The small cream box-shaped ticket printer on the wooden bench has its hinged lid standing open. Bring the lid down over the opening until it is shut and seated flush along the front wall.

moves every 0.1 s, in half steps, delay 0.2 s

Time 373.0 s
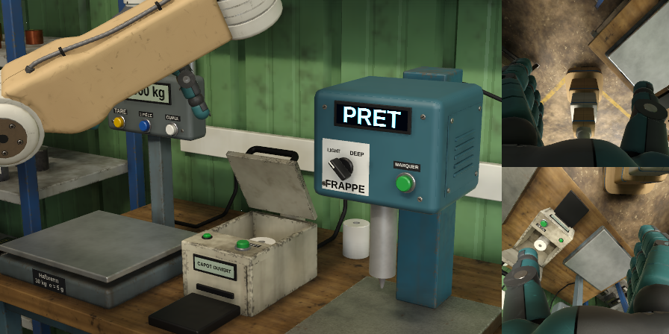C514 R455559588500600500401500485156t500404681i543593684m514593684r486593684l457593684e495507517 L340567650500600500599500515156t500597680i543407683m514407683r486407683l457407683e316528574

R502498490 L496498487
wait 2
R502498490
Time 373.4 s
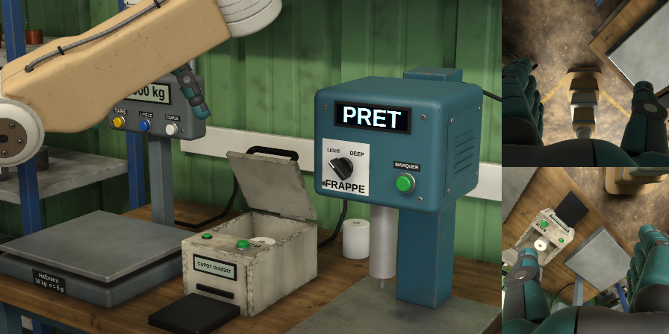C514 R455559588500600499401500485156t500404681i543593684m514593684r486593684l457593684e494506517 L340567650500600500599500515156t500597680i543407683m514407683r486407683l457407683e317527573

L496500487
hold
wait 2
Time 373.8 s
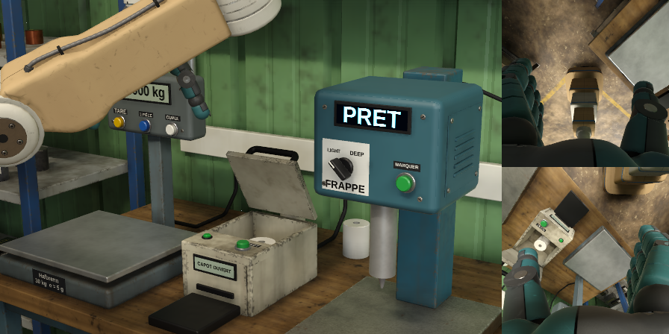C514 R455559588500600499401500485156t500404681i543593684m514593684r486593684l457593684e494506517 L340567650500600500599500515156t500597680i543407683m514407683r486407683l457407683e317527573

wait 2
R503496492503500500500t500506500i500494500m500494500r500494500l500494500
R506494497503498500500t500511500i500489500m500489500r500489500l500489500
R510494502503498500500t500511500i500489500m500489500r500489500l500489500e507524510
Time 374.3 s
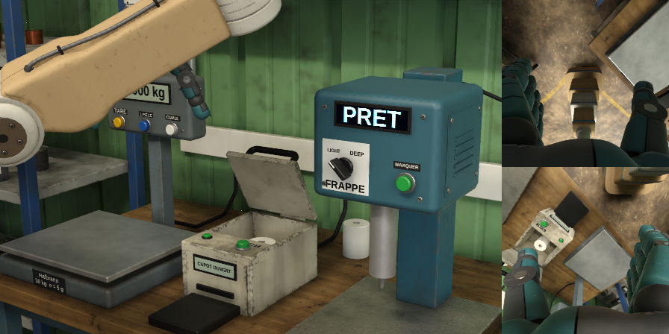C514 R455559588500600499401500485156t500404681i543593684m514593684r486593684l457593684e494506517 L340567650500600500599500515156t500597680i543407683m514407683r486407683l457407683e317527573

R513492504506498500500t500510499i500489500m500489500r500489500l500489500e518552524
R517488512508496500500t500509499i500489500m500489500r500489500l500489500e519564534
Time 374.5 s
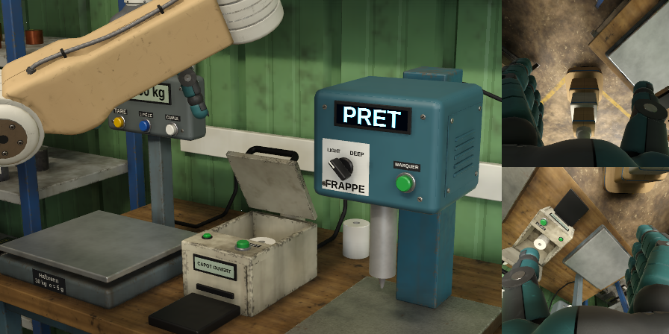C514 R455559589500600501401500485153t500409681i543587684m514587684r486587684l457587684e495508517 L340567650500600500599500515156t500597680i543407683m514407683r486407683l457407683e317527573

R522486517507494499500t500510499i500489499m500489499r500489499l500489499e509552527
R525484520510494499500t500510499i500490499m500490499r500490499l500490499e507524516
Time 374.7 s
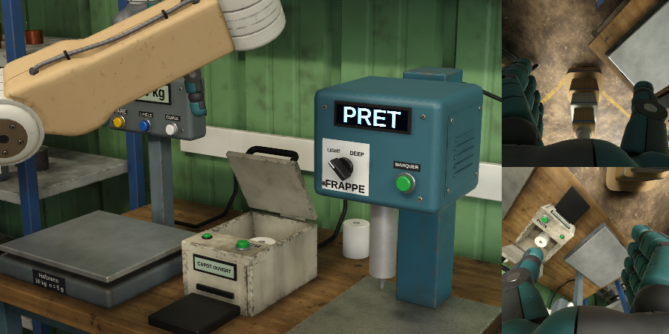C514 R456558591500600503401500484139t500415681i543580684m514580684r486580684l457580684e497512519 L340567650500600500599500515156t500597680i543407683m514407683r486407683l457407683e317527573

R526482522511494497500t500510500i500489500m500489500r500489500l500489500e503512506
R531478526513492499500t500511500i500488500m500488500r500488500l500488500e504520513
